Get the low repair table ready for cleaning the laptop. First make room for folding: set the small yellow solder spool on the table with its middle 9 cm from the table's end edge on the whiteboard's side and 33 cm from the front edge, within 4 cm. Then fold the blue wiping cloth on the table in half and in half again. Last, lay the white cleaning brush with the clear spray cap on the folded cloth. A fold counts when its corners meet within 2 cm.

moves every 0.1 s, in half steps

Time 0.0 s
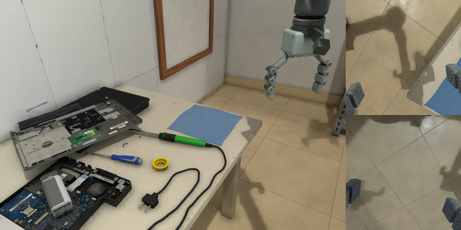C530 R672567458500600500401500483116e754518441 L573570393500600500401500483116e586496310

L500500500500500500460
L478502495501516506460
L446504487502540517460
L426506484502554523460
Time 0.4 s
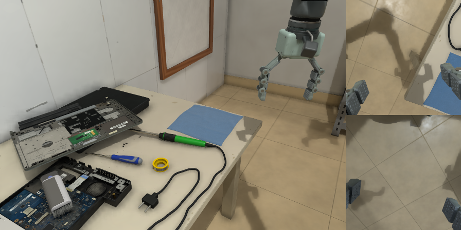C530 R672567458500600500401500483116e754518440 L565571392492600502400492503100e586497309

L421506483501558524460
L421508483501556524469
L423508484500556526500
L423512484494556526500
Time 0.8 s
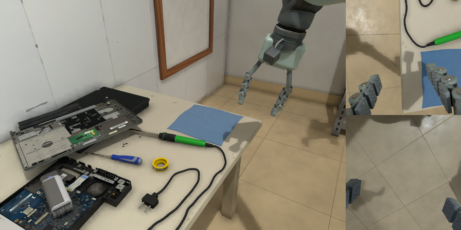C530 R672567458500600500401500483116e754518440 L548573388477597508414475545065e588497304

L423516484490554528500
L423520484487554528500
L424522482486552530500
L424526482483550530500
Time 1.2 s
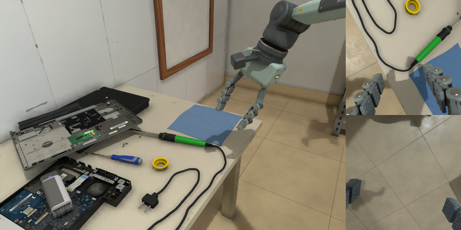C530 R672567458500600500401500483116e754518440 L531578384461591511445467577062e588498302

L424528482482550529500
L424532482479550529500
L424536482475548531500
L424540482474546533500
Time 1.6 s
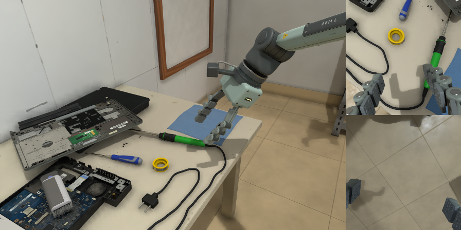C530 R672567458500600500401500483116e755518440 L515585380446583514485475596062e587499304

L426542484471544533500
L426544484469544532500
L426544484469544532500
L445532489478532524500
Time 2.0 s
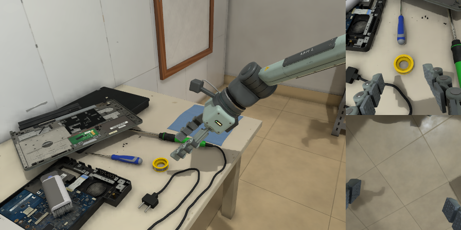C530 R672567458500600500401500483116e755518440 L499594377433572516520497598062e583503309

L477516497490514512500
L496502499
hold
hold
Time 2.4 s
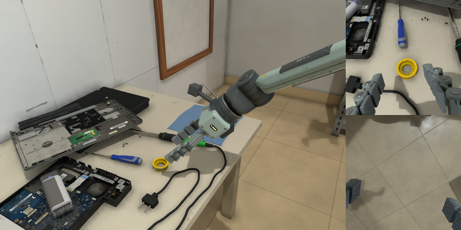C530 R672567458500600500401500483116e754518440 L497595376431571516524500597062e582504310

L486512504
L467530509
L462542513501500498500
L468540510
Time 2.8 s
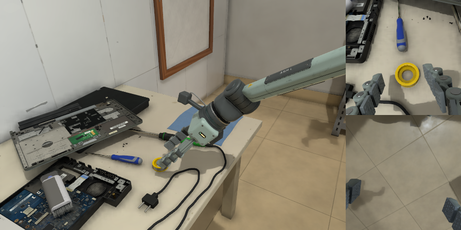C530 R672567458500600500401500483116e754518440 L491602378432571517523500597062e579510314

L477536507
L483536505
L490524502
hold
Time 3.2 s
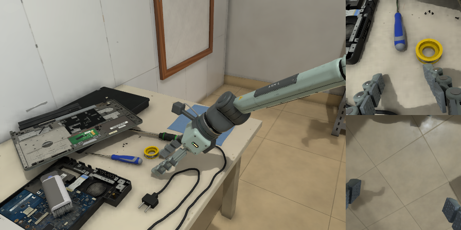C530 R672567458500600500401500483116e754518440 L488608379432571517523500597062e577516317

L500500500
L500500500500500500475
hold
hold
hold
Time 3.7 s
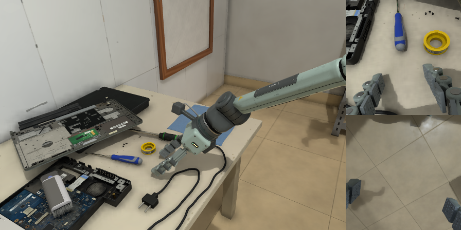C530 R672567458500600500401500483116e754518440 L487608379431571517523500597061e577516317

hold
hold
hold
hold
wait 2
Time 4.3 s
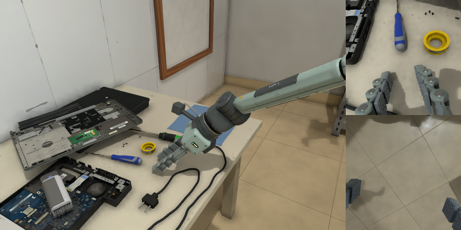C530 R672567458500600500401500483116e754518440 L488608379432571517523500597037e577516317

L494480521500506500520
L486462543500512500500
L480464550499510502500
L480480550499508502500
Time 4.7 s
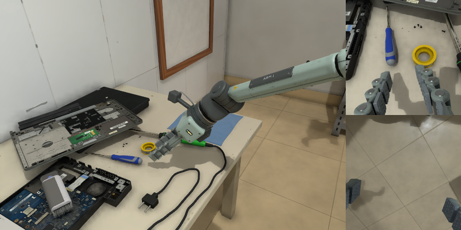C530 R672567458500600500401500483116e754518440 L485602386432571520529500596042e576518318

L479494548
L479504542
L481516533
L482522522502500501500
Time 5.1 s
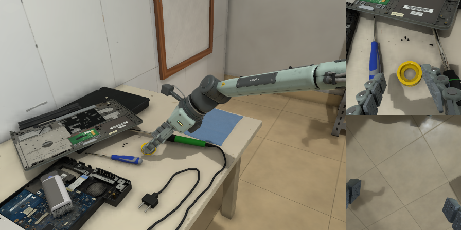C530 R672567458500600500401500483116e754518440 L480603396433571522531500595057e574528323

L483526512
L485526506
L492518501
L497506500
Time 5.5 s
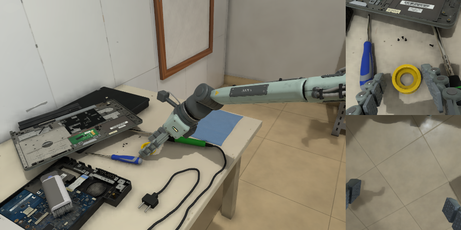C530 R672567458500600500401500483116e754518440 L478608397433571522531500595057e574534327

hold
L502500501500500500480
hold
hold
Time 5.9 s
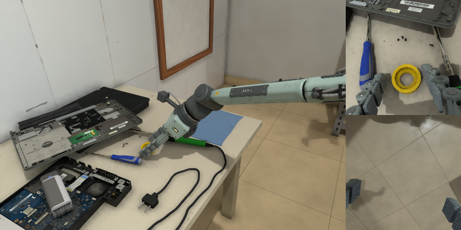C530 R672567458500600500401500483116e754518440 L478608397433571522531500595057e574534327

hold
hold
hold
hold
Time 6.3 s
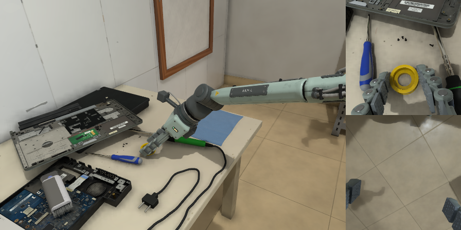C530 R672567458500600500401500483116e754518440 L478608397433571522531500595043e574534327

hold
hold
L500500500500500500490
hold
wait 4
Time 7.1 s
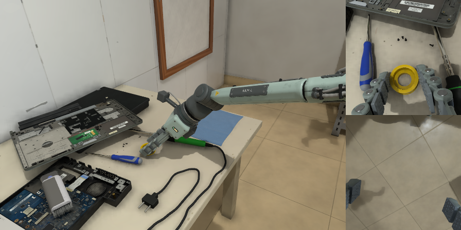C530 R672567458500600500401500483116e754518440 L478608397433571522531500595042e574534327

hold
L504470498
L508442499
L511434506
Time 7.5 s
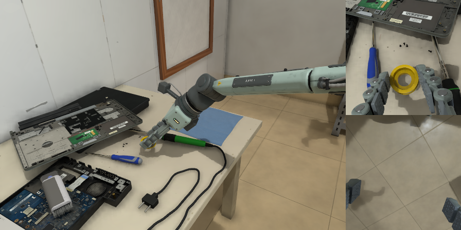C530 R672567458500600500401500483116e754518440 L479600397432570522531500595042e574530325

L515450520500504500500
L517466542500508500500
L519478562500510500500
L523494580502510501500
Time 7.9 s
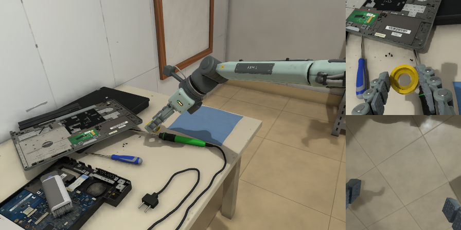C530 R672567458500600500401500483116e754518440 L483593408434571526537500593042e574531325

L524498591502512501500
L524502597502514501500
L524502594500516503500
L524502594500514503500
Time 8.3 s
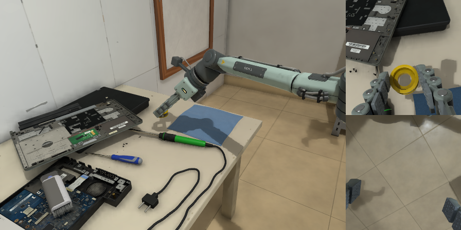C530 R672567458500600500401500483116e754518440 L488594426437570532545500589042e574544336

L526502595502514501500e508536566
L526502595502514501500e512532571
L524500594502514501500e516526572
L520508586502512501500e519522572
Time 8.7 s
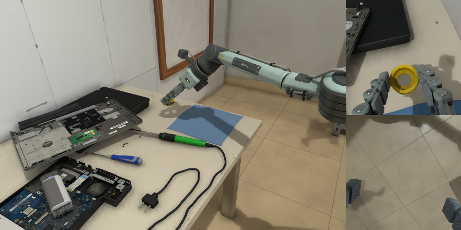C530 R672567458500600500401500483116e754518440 L494594450441570540555500583042e576551352

L515512577500512503500
L505524558500508503500
L494534539502504501500
L488540521
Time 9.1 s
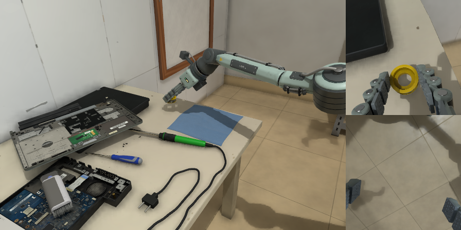C530 R672567458500600500401500483116e754518440 L494600461443570543560500580042e581555367

L488542511
L491540505
L493532502502500501515
L494518501
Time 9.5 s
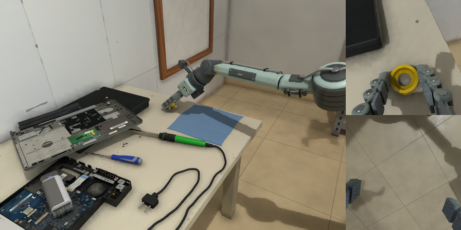C530 R672567458500600500401500483116e754518440 L492608463442569543560500580042e585557373

hold
L500500500
hold
hold
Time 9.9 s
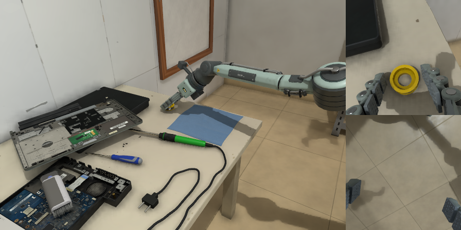C530 R672567458500600500401500483116e754518440 L492608463442569543560500580058e585557374

hold
hold
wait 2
L505482497
L513462490
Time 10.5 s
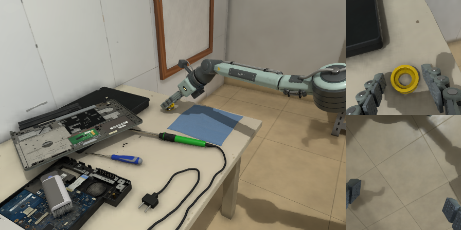C530 R672567458500600500401500483116e754518440 L493605462442569543560500580058e584557372

L518452484498500499500
L525454479497500497540
L535452469495500493540
L545452457495498491540
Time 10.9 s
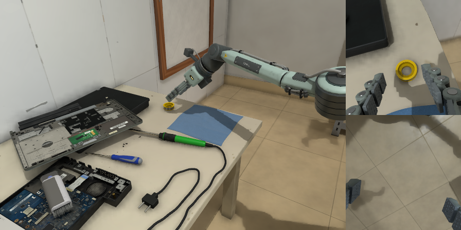C530 R672567458500600500401500483116e754518440 L498596457443571542559500580058e579554360

L553450448493498489540
L559452443492500488540
L561452441490500487540
L561452441490498487540
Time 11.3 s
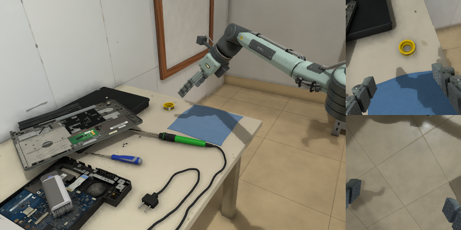C530 R672567458500600500401500483116e754518440 L513584444449578536558501581093e574546344

L561452441490498487530
L557454446490500487500
L536472465495500491500
hold
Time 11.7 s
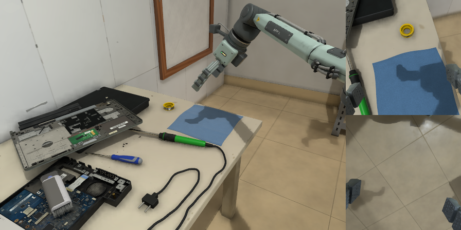C530 R672567458500600500401500483116e754518440 L522576434453582533558500582116e573537333

hold
hold
L500498500498500499500
hold
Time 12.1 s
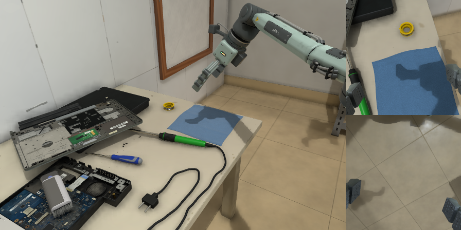C530 R672567458500600500401500483116e754518440 L522576435454583532558500582116e573538334

hold
L495520522500500497460
L490540544498498496460
L488550552497498495460
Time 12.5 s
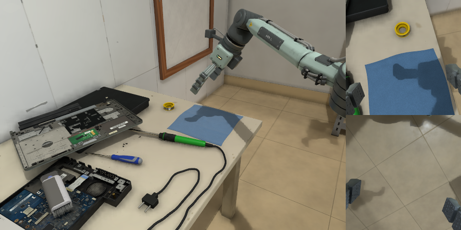C530 R672567458500600500401500483116e755518441 L521582441456585531557500582116e574542340

L487546551497498495500
L488546552498498496500
L488548552497498497460
L487546551497498497460
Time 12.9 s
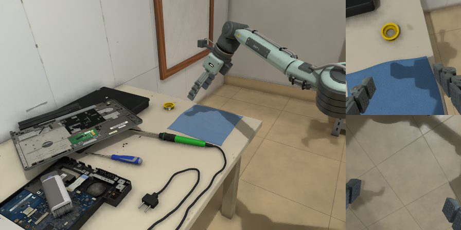C530 R672567458500600500401500483116e754518440 L518592452460587527556500583081e577551356

L488546550497498497460
L489544545497498497460
L491542539498498499463
L493536528500500500500
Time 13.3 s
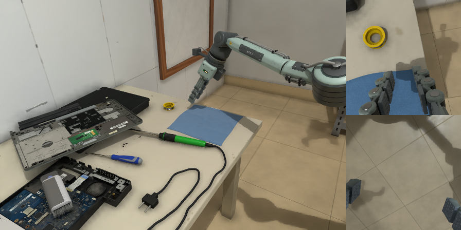C530 R672567458500600500401500483116e754518440 L516602461462589525555500583023e583553372

L495534516500500500500
L497530507
L499528504
L498516499
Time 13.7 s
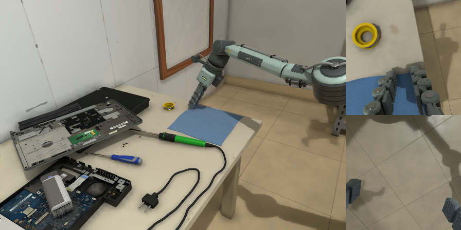C530 R672567458500600500401500483116e754518440 L516608463462589525555500583022e586555376

hold
hold
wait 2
L500502500
L500504500500500500478
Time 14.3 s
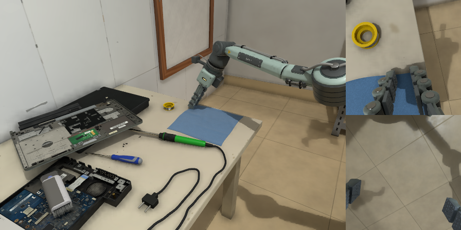C530 R672567458500600500401500483116e754518440 L516608463462589525555500583022e586555376

L500504500
L500504500
L500506500
L500508500
hold
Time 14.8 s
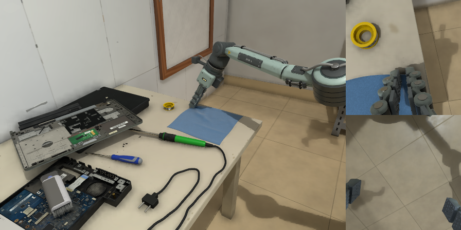C530 R672567458500600500401500483116e754518440 L516609463462589526555500583007e586555376

hold
L500508500
L500508500
hold
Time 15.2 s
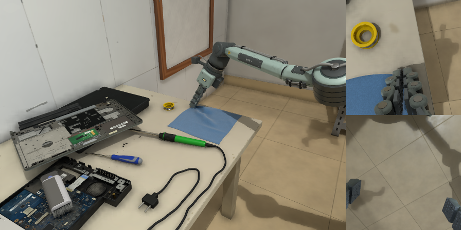C530 R672567458500600500401500483116e754518441 L515609463462589526555500583002e586555376

L501510498
hold
hold
L505492491500500500500
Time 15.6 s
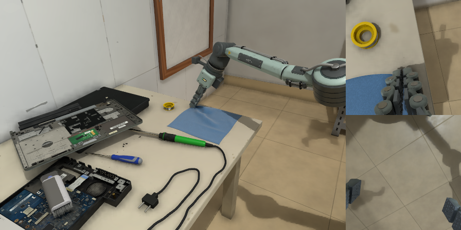C530 R672567458500600500401500483116e754518440 L516609462462589526555500583002e586556376

L509480482502498501500
L510470478502498504500
L512470476503498505500
L516470474505498507500
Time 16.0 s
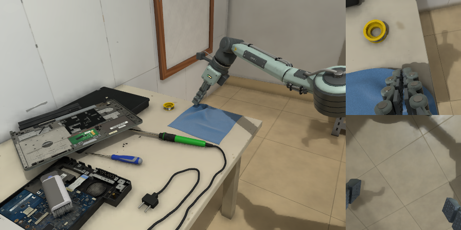C530 R672567458500600500401500483116e754518440 L518603457458586527554500584002e581556366

L520470472507498511500
L523474472507496513500
L525478469509496515500
L526484467510496516500
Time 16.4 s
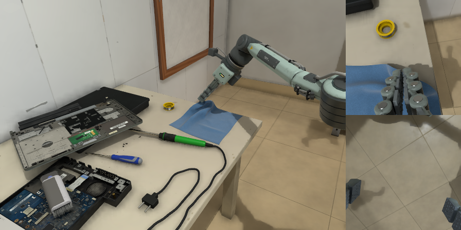C530 R672567458500600500401500483116e754518440 L524597451447579531552501585002e577553351

L526488467512496517500
L525494469512498517500
L526496467511498519500
L528502469511496519500
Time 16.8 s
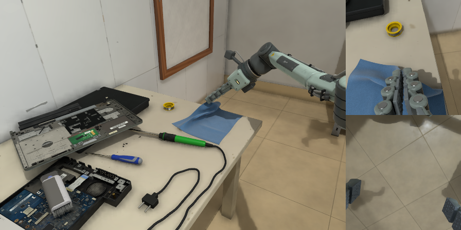C530 R672567458500600500401500483116e754518441 L530596444436567537550500586002e574547338

L527504470512496520500
L527508470512496520500
L527508473511496519500
L529510477509498518500
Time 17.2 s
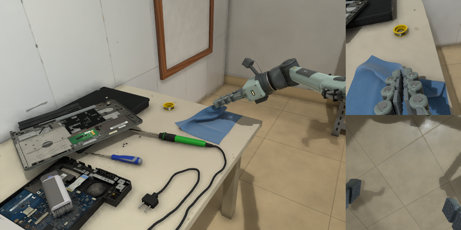C530 R672567458500600500401500483116e754518441 L536597438426553540548500588002e574542332

L529510480509498518500
L528508481509498518500
L525508485509500515500
L516506493
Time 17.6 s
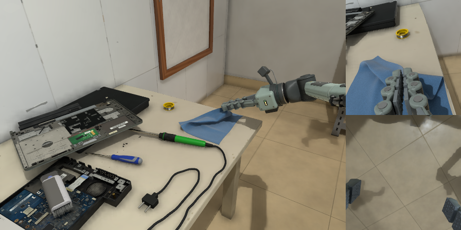C530 R672567458500600500401500483116e754518440 L541599434420542543548500588002e574541330

L504504498500498503500
L500500500
L500500500500500500500
hold
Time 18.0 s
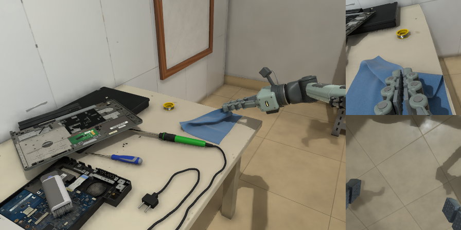C530 R672567458500600500401500483116e754518440 L542599434420541543547500588002e574542330

hold
hold
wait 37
L525506507503504505500
L549512516508508512500
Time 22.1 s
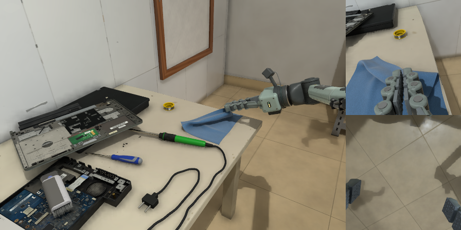C530 R672567458500600500401500483116e754518440 L546600435420538546550500587002e574543331

L553520517507510513500
L544524512507510511500
L534526509505506507500
L522526508503504505500
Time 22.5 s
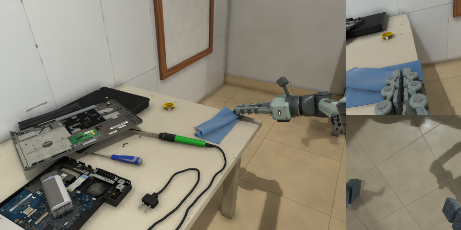C530 R672567458500600500401500483116e754518440 L554605438420530552554500584002e575551333

L513524506502502504500
L510522503502502504514
hold
hold
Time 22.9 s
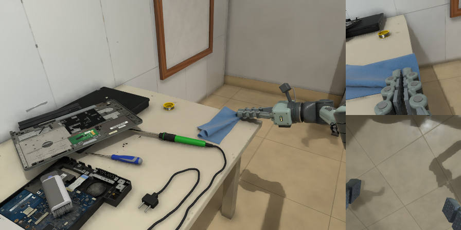C530 R672567458500600500401500483116e754518440 L556609438420528553555500583005e576556334

L500500500
hold
hold
L501500498
L512500492
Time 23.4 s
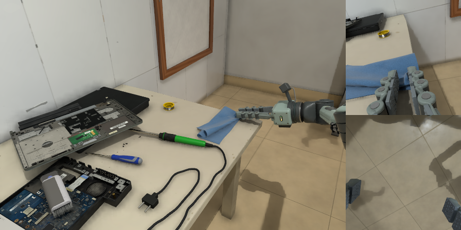C530 R672567458500600500401500483116e754518440 L556609438420528553555500583016e576556334

L523498485
L525490482
L523478485
L512464489498500499500
